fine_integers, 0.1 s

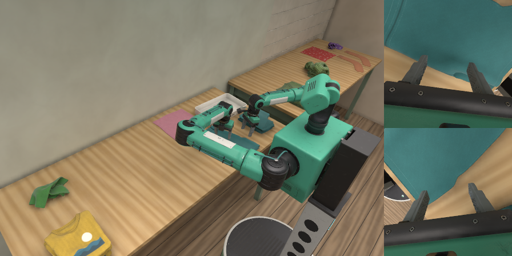R 469 -200 880, 1 13 -99, 93 -38 -4, 72. L 539 -53 880, 0 -13 -99, -93 -35 4, 72. Base. Camera -201 1029 1946, 53 -58 -62, -70 -71 6
46859,-19988,88011,-25221,-16899,-1235,7178,53876,-5328,87977,24981,-17193,1202,7240,0,0,0

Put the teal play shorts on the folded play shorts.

48356,-18573,87409,-23850,-18542,-1581,7178,51860,-4630,87388,23496,-19079,1422,7240,10,-10,0
